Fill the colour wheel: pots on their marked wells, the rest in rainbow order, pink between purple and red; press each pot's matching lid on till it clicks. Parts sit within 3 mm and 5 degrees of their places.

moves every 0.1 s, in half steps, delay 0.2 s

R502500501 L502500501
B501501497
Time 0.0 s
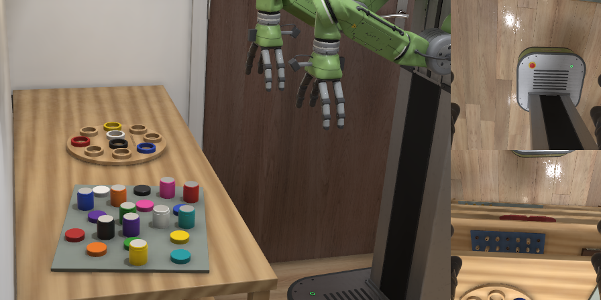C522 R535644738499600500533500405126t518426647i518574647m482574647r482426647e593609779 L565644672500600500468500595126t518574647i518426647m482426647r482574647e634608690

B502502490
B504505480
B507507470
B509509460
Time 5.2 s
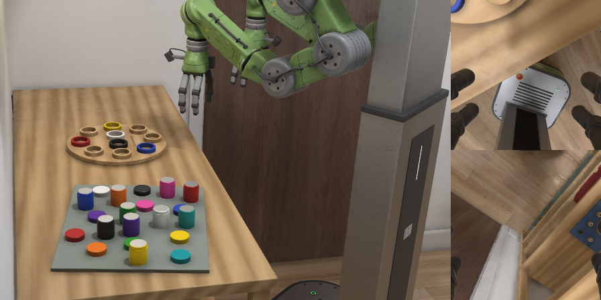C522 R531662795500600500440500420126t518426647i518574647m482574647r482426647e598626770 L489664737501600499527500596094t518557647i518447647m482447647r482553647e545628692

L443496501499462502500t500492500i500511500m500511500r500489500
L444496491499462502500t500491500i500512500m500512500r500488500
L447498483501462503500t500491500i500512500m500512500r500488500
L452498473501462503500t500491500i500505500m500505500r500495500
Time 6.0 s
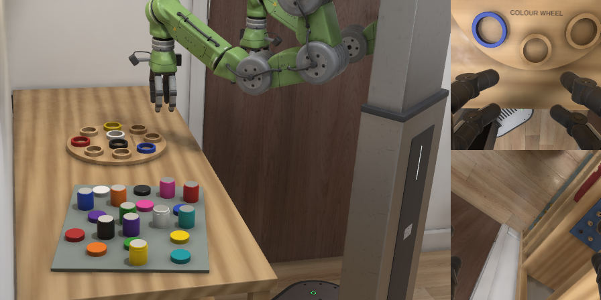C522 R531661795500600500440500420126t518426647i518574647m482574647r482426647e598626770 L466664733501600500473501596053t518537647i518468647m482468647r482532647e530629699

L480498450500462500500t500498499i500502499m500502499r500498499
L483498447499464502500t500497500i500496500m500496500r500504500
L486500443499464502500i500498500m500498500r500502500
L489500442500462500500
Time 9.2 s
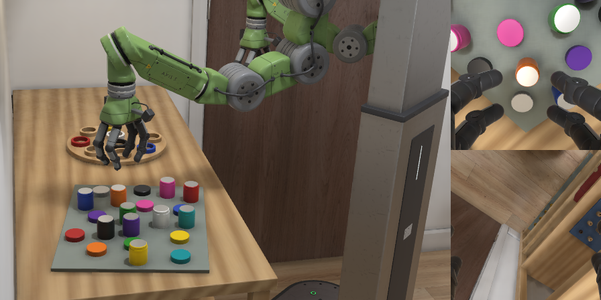C522 R531661795500600500440500420126t518426647i518574647m482574647r482426647e598626770 L451664637500600501439501421043t518530646i518471646m482471646r482529646e516629669

L497496442499462502500
L497496441497462501500
L499498441498462499500
L499498443500464500500
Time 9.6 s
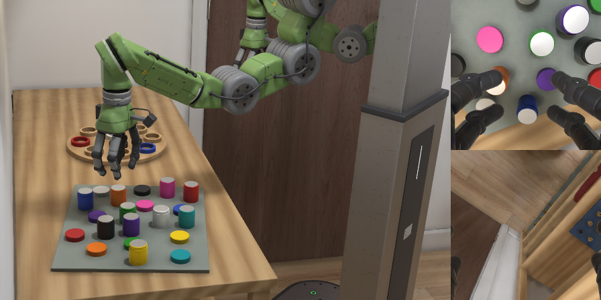C522 R531661795500600500440500420126t518426647i518574647m482574647r482426647e598626770 L450664624500600501464501407043t518530646i518471646m482471646r482529646e512629662

L496498444499464502500
L496500444497462501500
L496502444497462501500
L496506451499464502500
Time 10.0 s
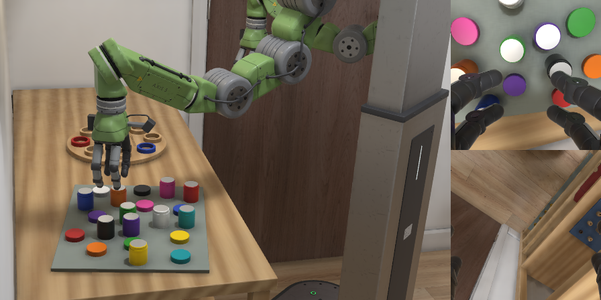C522 R531661795500600500440500420126t518426647i518574647m482574647r482426647e598626770 L449665612500600501490501401043t518530646i518471646m482471646r482529646e508629655

L497512461499468502500
L501514477498476499500
L503512490498488499500
L503504499499496502500
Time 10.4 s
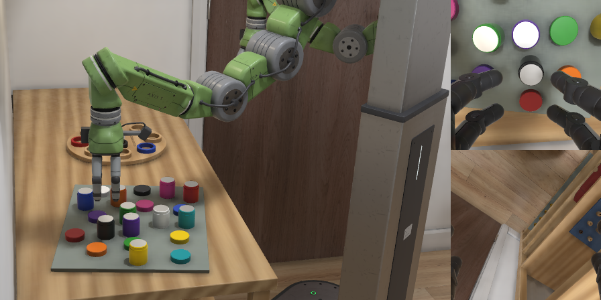C522 R531661795500600500440500420126t518426647i518574647m482574647r482426647e598626770 L448667602500600501515501401043t518530646i518471646m482471646r482529646e505629649

hold
L504498501
hold
hold
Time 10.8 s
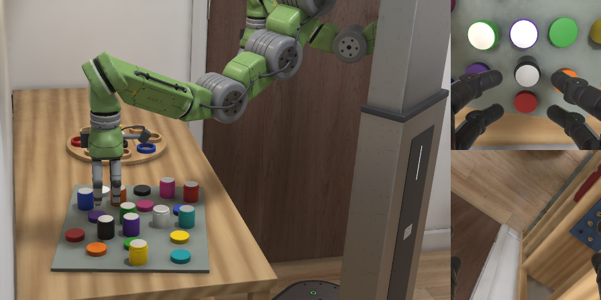C522 R531661795500600500440500420126t518426647i518574647m482574647r482426647e598626770 L448668602500600501518501402043t518530646i518471646m482471646r482529646e505629648

hold
L504496501
R504498499
L504496501
hold
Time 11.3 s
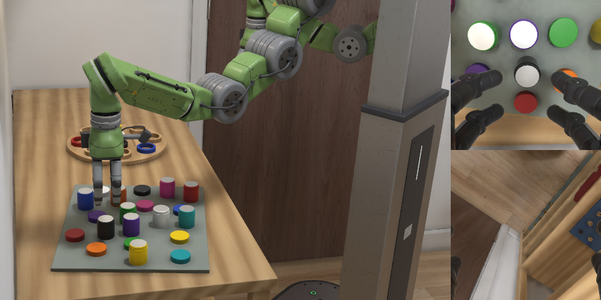C522 R531661795500600500440500420126t518426647i518574647m482574647r482426647e598626770 L448668602500600500518500402043t518530646i518471646m482471646r482529646e505629648

R504500501
hold
L502510501
L499532497
L497550497
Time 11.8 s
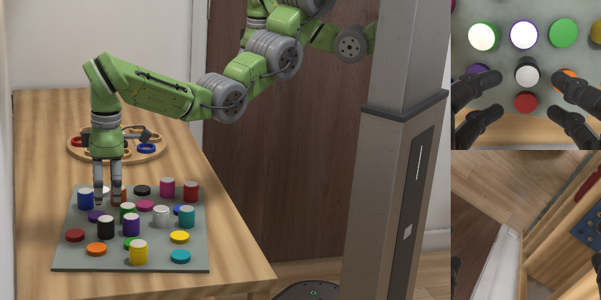C522 R532661795500600500440500420126t518426647i518574647m482574647r482426647e598626770 L448668602500600500518500402043t518530646i518471646m482471646r482529646e505629648

L498560499
L500558500t500499500i500501500m500501500r500499500
L501546503t500494498i500509498m500509498r500491498
L503530503t500498500i500502500m500502500r500498500
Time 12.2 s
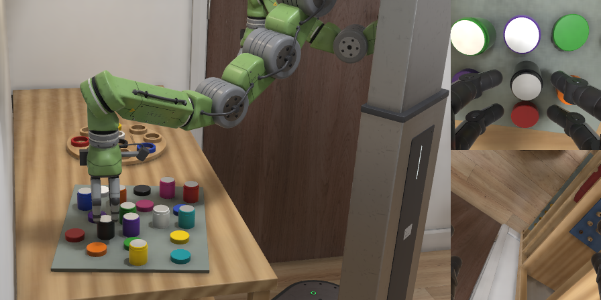C522 R532661795500600500440500420126t518426647i518574647m482574647r482426647e598626770 L447678601500600501518501402043t518530646i518471646m482471646r482529646e506632649

L504516501t500494501i500505501m500505501r500495501
L504506499t500491501i500508501m500508501r500492501
Lt500489500i500511500m500511500r500489500
Lt500496498i500506498m500506498r500494498
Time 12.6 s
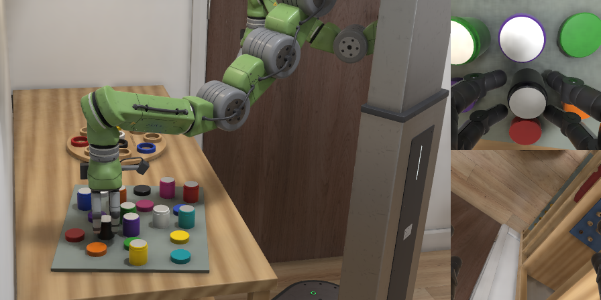C522 R532661795500600500440500420126t518426647i518574647m482574647r482426647e598626770 L447685601500600501518501402035t518526646i518475646m482475646r482525646e507634650

Lt500487495i500518493m500518493r500482493
Lt500480491i500528486m500528486r500472486
L503484503t500478490i500530485m500530485r500470485
L502462507
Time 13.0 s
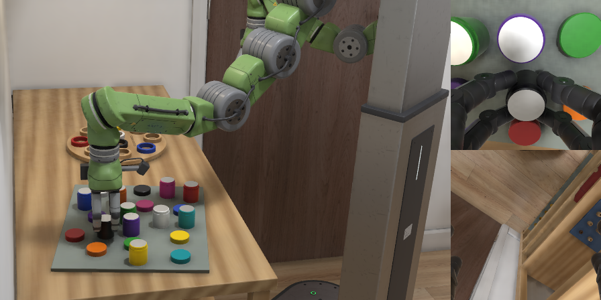C522 R532661795500600500440500420126t518426647i518574647m482574647r482426647e598626770 L447686601500600501518501402015t519516645i518485645m482485645r482515645e507635650

L499442525500502500500i500528485
L497430551500504500500m500528485r500471485
L497442579500504500500
L496466595501504498500
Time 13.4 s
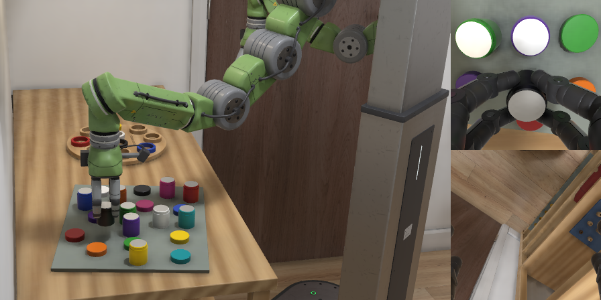C522 R532661795500600500440500420126t518426647i518574647m482574647r482426647e598626770 L447677605499600500517500402009t520512644i518487645m482487645r482514645e507634650

L495486603501506498500
L493494605503506499500
L492498606503506499500
L493498605
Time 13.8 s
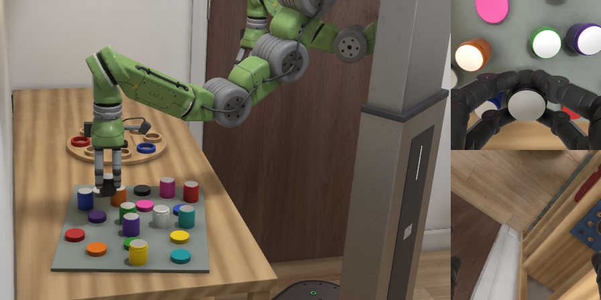C522 R532661795500600500440500420126t518426647i518574647m482574647r482426647e598626770 L445671624499600499514499401009t520512644i518487645m482487645r482514645e508636660

L493498605503504499500
L495498605502506501500
L496498601502506501500
L496500601500506500500
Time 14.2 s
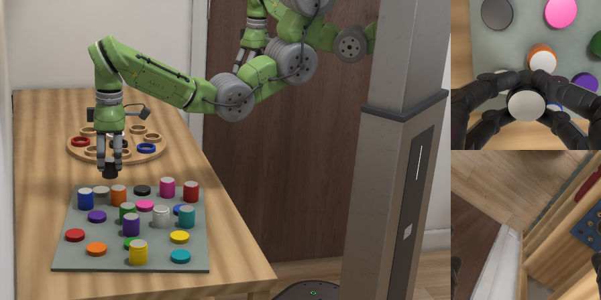C522 R532661795500600500440500420126t518426647i518574647m482574647r482426647e598626770 L443671646500600500511500401009t520512644i518487645m482487645r482514645e511636670

L494498601
L494498601503504499500
L493498603503506499500
L493500603502506501500
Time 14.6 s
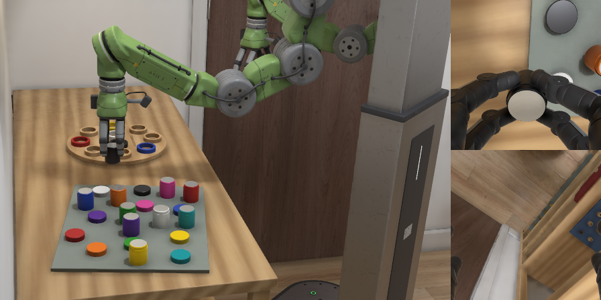C522 R532661795500600500440500420126t518426647i518574647m482574647r482426647e598626770 L442671667500600499507499400009t520511644i518487645m482487645r482514645e513637679

L493498603502504501500
L493496605502504501500
L494496607502506501500
L493496605
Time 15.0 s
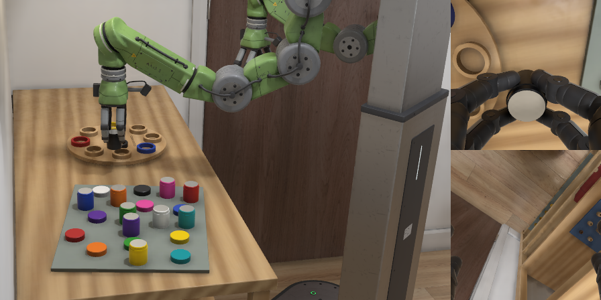C522 R532661795500600500440500420126t518426647i518574647m482574647r482426647e598626770 L440671689500600500504500400009t520511644i518487645m482487645r482514645e513636687

L493500603502504501500
L493502598502506501500
L495514582
L498530554499504502500
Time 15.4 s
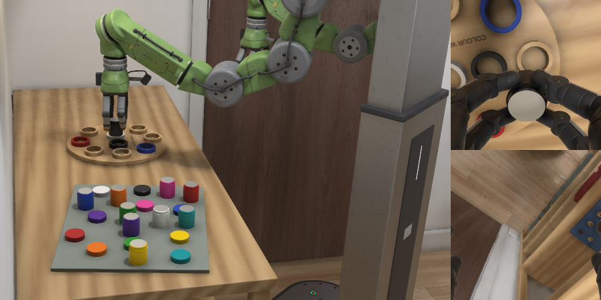C522 R532661795500600500440500420126t518426647i518574647m482574647r482426647e598626770 L438671711500600500500500400009t520511644i518487645m482487645r482514645e509636695

L499538529
L501532511502502501500
L502520501
hold
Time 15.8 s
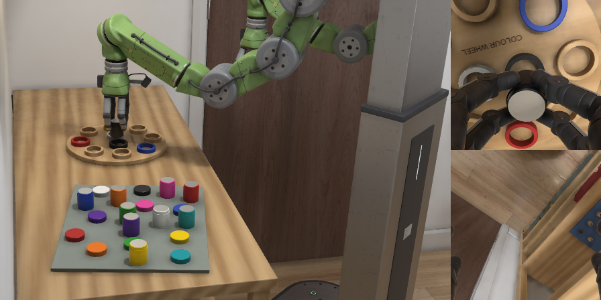C522 R532661795500600500440500420126t518426647i518574647m482574647r482426647e598626770 L437678722500600499497499400009t520511644i518487645m482487645r482514645e507639700

hold
L502498501
hold
hold
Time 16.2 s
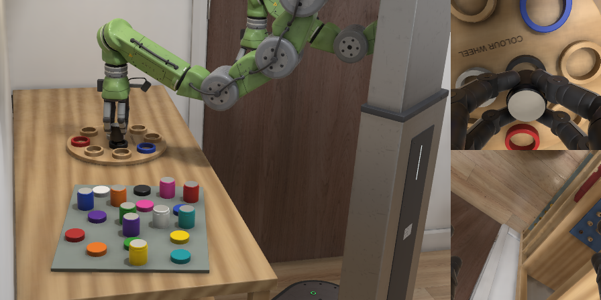C522 R532661795500600500440500420126t518426647i518574647m482574647r482426647e598626770 L437680722500600500497500400009t521511644i518487645m482487645r482514645e508641700

L506504500
L510512501
L508518502
L504520501t499484492r500472485
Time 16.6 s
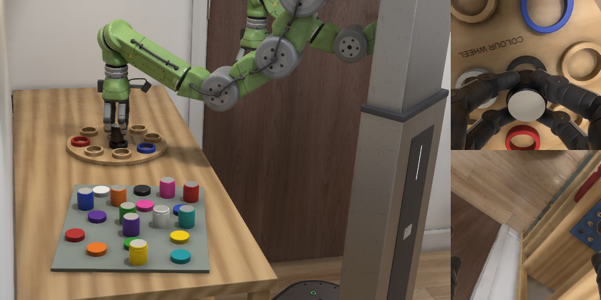C522 R532661795500600500440500420126t518426647i518574647m482574647r482426647e598626770 L437681722500600500497500400009t521511644i518487645m482487645r482514645e508641700

L502516501t499491496i500518491m500518491r500480491
L503510499t498505501i500500499m500500499r500498499
Lt498515503i500487502m500487502r500512502
Lt498517502i500484502m500484502r500514501
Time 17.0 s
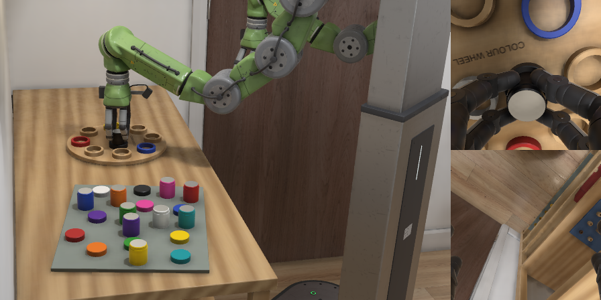C522 R532661795500600500440500420126t518426647i518574647m482574647r482426647e598626770 L438685722500600500497500400009t521512644i518487644m482487644r482515645e509643700

Lt498516502i500484502m500484502r500515502
Lt499506501i500493501m500493501r500507501
L502494501t499500500i500499500m500499500r500501500
L503474499t500498500
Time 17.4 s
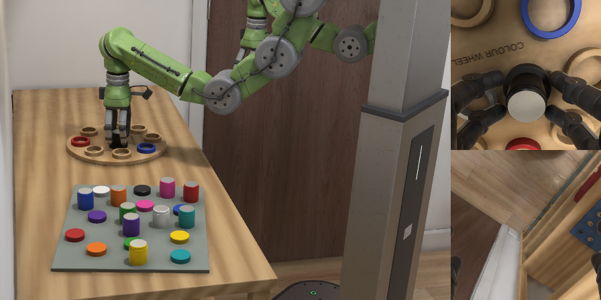C522 R532661795500600500440500420126t518426647i518574647m482574647r482426647e598626770 L438685722500600500497500400042t519530647i518472646m482472646r482528647e509643700

L503454499t500498500
L502446501
L503450499
L505468485500498500500
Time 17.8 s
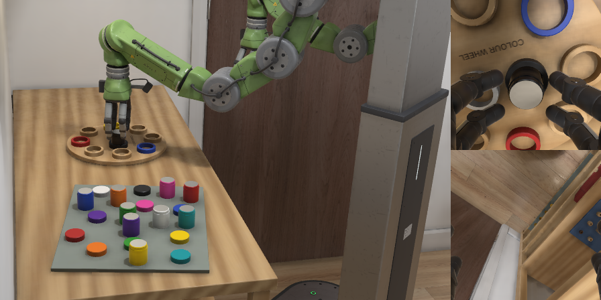C522 R532661795500600500440500420126t518426647i518574647m482574647r482426647e598626770 L438679722500600500497500400041t518528647i518472646m482472646r482528646e509641700

L511486466500496500500
L521496433500494500500
L529498406500492500500
L533498395500492500500
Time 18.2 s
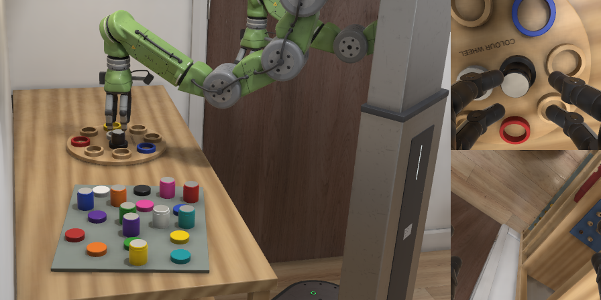C522 R532661795500600500440500420126t518426647i518574647m482574647r482426647e598626770 L439674717500600501499501400040t518528647i518472646m482472646r482528646e509639699

L534500391498494499500
L535500394499494497500
L540500397499492497500
L547500397498492499500
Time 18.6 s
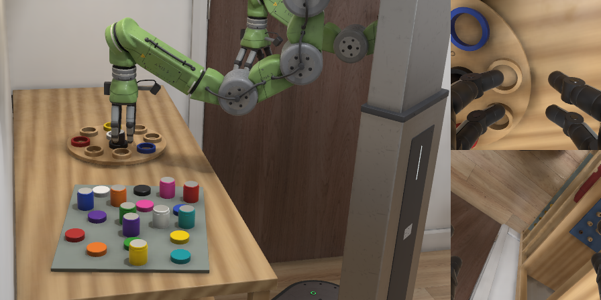C522 R532661795500600500440500420126t518426647i518574647m482574647r482426647e598626770 L446674695499600501504501400040t518528647i518472646m482472646r482528646e517640690

L554502400498494499500
L563502404498494499500
L570502411498492499500
L578502417498492499500
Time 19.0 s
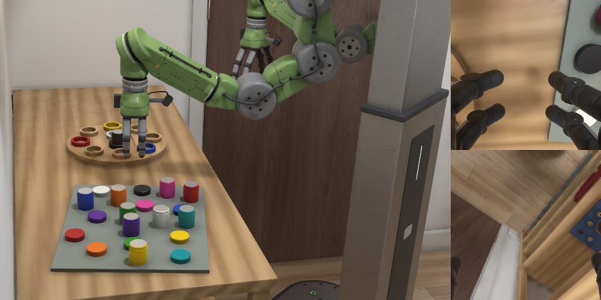C522 R532661795500600500440500420126t518426647i518574647m482574647r482426647e598626770 L455674674499600501509501400040t518528647i518472646m482472646r482528646e526639684

L584502424499494497500
L594502433499494497500
L597502444499492497500
L588504458498492499500
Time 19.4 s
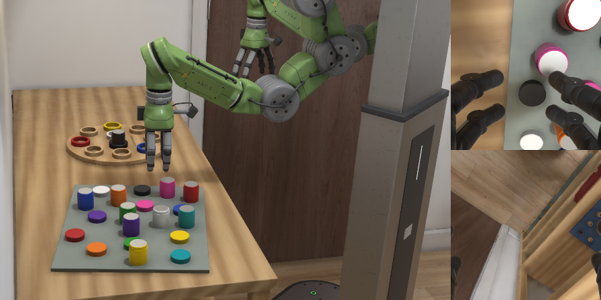C522 R532661795500600500440500420126t518426647i518574647m482574647r482426647e598626770 L472674657499600501514501401040t518528647i518472646m482472646r482528646e538640682

L572508470498494499500
L546510481499496497500
L523510493
hold
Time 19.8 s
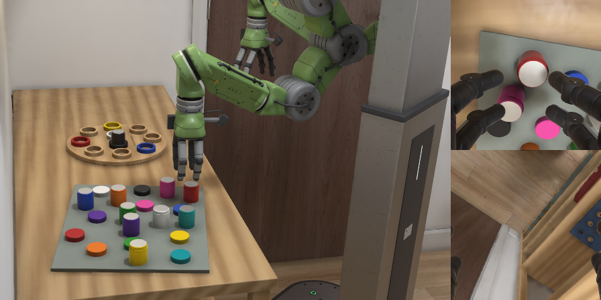C522 R532661795500600500440500420126t518426647i518574647m482574647r482426647e598626770 L488675649499600501519501402040t518528647i518472646m482472646r482528646e550640685

L503502499
hold
hold
L504516499
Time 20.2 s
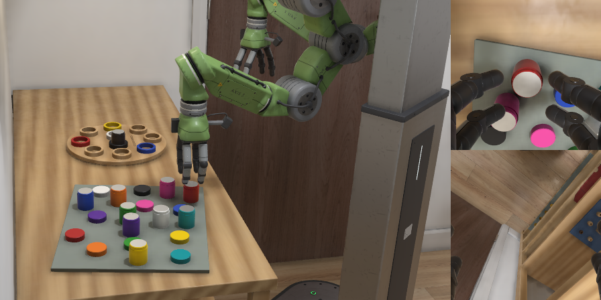C522 R532661795500600500440500420126t518426647i518574647m482574647r482426647e598626770 L490676648500600500520500402040t518528647i518472646m482472646r482528646e552640686

L504534499t500497500i500502500m500502500r500498500e509516505
L504540501t500496499i500504499m500504499r500496499e510510507
L502534501t500491497i500512497m500512497r500488497e509506505
L502522501t500496500i500504500m500504500r500496500
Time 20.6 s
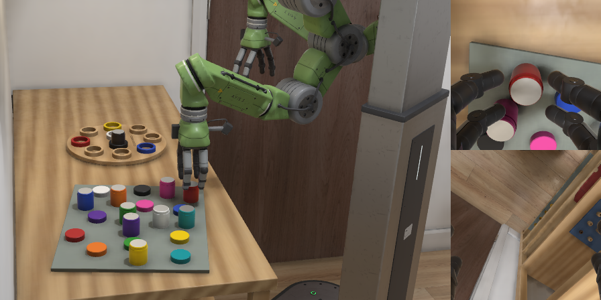C522 R532661795500600500440500420126t518426647i518574647m482574647r482426647e598626770 L490681648500600500520500402038t518526647i518473646m482473646r482527646e552642687

L502510501t500492501i500506501m500506501r500494501
Li500505502m500505502r500495502
Lt500493498i500512497m500512497r500488497
Lt500484492i500525489m500525489r500475489
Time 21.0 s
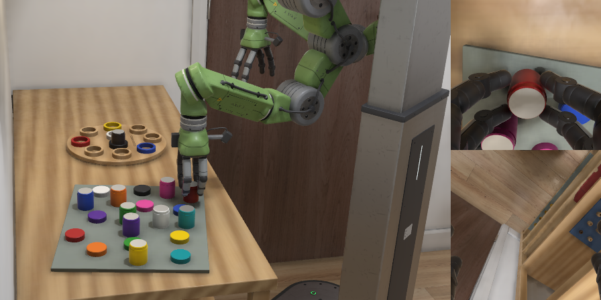C522 R532661795500600500440500420126t518426647i518574647m482574647r482426647e598626770 L490685648500600500520500402023t518518647i518480646m482480646r482520646e553643687

Lt500478488i500531483m500533482r500468482
L500494500t500480490i500528486m500531484r500469484
L500474500m500529485
L502452501t499488495i500519492m500521491r500478490
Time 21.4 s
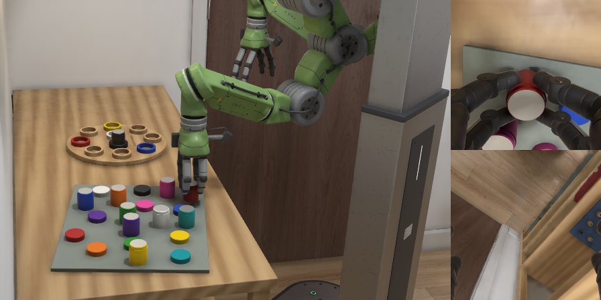C522 R532661795500600500440500420126t518426647i518574647m482574647r482426647e598626770 L490685648500600500520500402010t519513644i518487644m482486645r482515645e554644687

L500436500t499491496i500517492m500519491r500479491
L492436504t499489495i500519491m500521490r500477490
L467454517500502500500t499490496i500517492m500520491r500479491
L442476532500504500500t499489495i500519491m500521490r500477489
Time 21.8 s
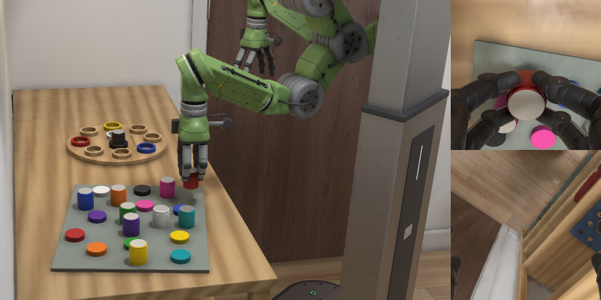C522 R532661795500600500440500420126t518426647i518574647m482574647r482426647e598626770 L490675648500600500520500402010t520512645i518487645m482486645r482515645e553639687

L420492549500506500500
L410500560t498486493i500522489m500524488r500474487
L408500568502504501500t498484492i501525487m501527486r501471485
L409498570501506503500t498483492i501526486m501529485r501470484
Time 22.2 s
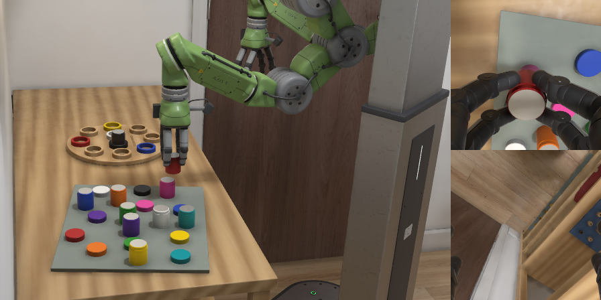C522 R532661795500600500440500420126t518426647i518574647m482574647r482426647e598626770 L476671656501600500517500401009t520512645i518487645m482486645r482515645e545635684

L413496571501506503500i501526486m501529484r501470484
L416498575501504503500i501526486m501529484r501470484
L419498578501504503500
L420500582501506503500
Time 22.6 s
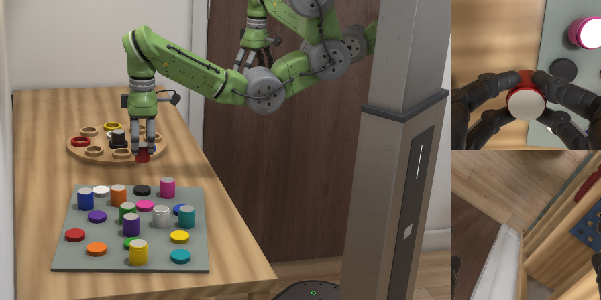C522 R532661795500600500440500420126t518426647i518574647m482574647r482426647e598626770 L457671671501600500513500401009t519512644i518487645m482486645r482515645e530635682

L421500585501506503500
L423498585501506503500
L429496587501504504500
L432494590501504504500
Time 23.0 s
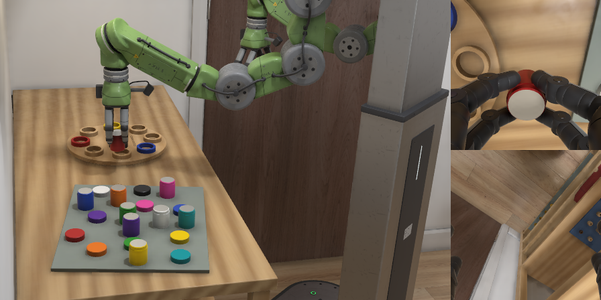C522 R532661795500600500440500420126t518426647i518574647m482574647r482426647e598626770 L440671688501600500509500400009t519512644i518487645m482486645r482515645e515635686

L434496592501506503500
L432496592501506503500
L434498586501504503500t498485492i501526486m501529484r501470484
L438502577501504504500i501526486m501529484r501470484
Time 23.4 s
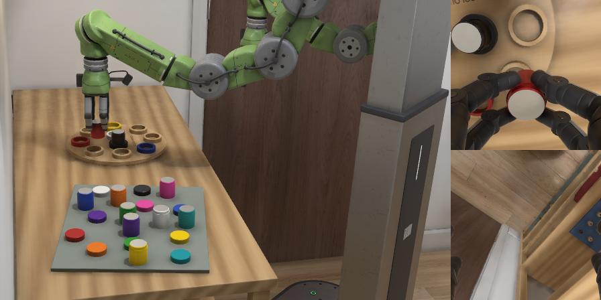C522 R532661795500600500440500420126t518426647i518574647m482574647r482426647e598626770 L425671707501600500506500400008t520511644i518487645m482486645r482515645e500632694

L455520557503504505500i501526486m501529484r501470484
L472536537503504503500i501526486m501529484r501470484
L488538517i502526486m502529484r502470484
L496526505i502526486m502529484r502470484
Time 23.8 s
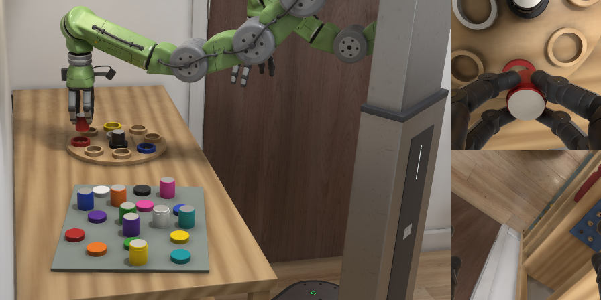C522 R532661795500600500440500420126t518426647i518574647m482574647r482426647e598626770 L414674722501600500503500400008t520511644i518487645m482486645r482515645e488624703

L502514501t498485493i502526486m502529484r502470484
Lt498488494i502523488m502525486r502473486
Lt498492496i502517492m502520490r502479490
L503498499i502517492m502520490r502479490
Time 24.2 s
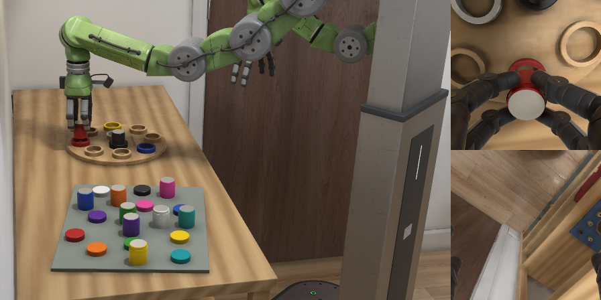C522 R532661795500600500440500420126t518426647i518574647m482574647r482426647e598626770 L412679723501600500502500400008t520511644i518487645m482486645r482515645e487624704

L503498499499500502500i502517492m502520490r502479490
Li502517493m502520491r502478490e499468502
Li502517493m502520491r502478490
Li502517493m502520491r502479490
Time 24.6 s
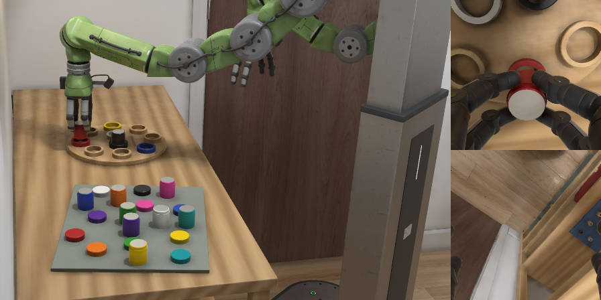C522 R532661795500600500440500420126t518426647i518574647m482574647r482426647e598626770 L412680723500600500502500400009t520512644i518487645m482486645r482515645e487625704

L502500501i502517492m502520490r502479490
L502506501i503517492m503520490r503478490
L502512501t497492497i503517493m503520491r503478490
L503520499i503517493m503520491r503478490
L503520499t499496499i501509497m501510496r501489496
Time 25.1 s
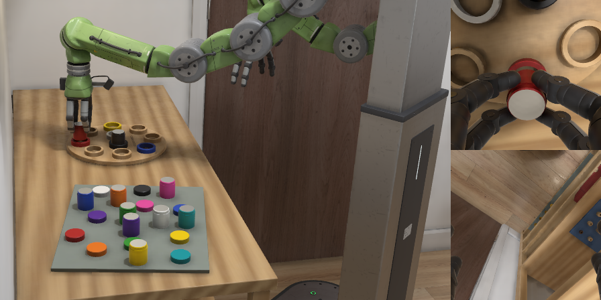C522 R532661795500600500440500420126t518426647i518574647m482574647r482426647e598626770 L412681723500600500502500400009t520512644i518487645m482486645r482515645e488625704

L504512499t500499500i500500499m500501500r500499500
L504504499t500500499i500499500m500499500r500501500
Lt500501499i500498500m500498500r500501500
Lt499502500i500498500m500498500r500502500
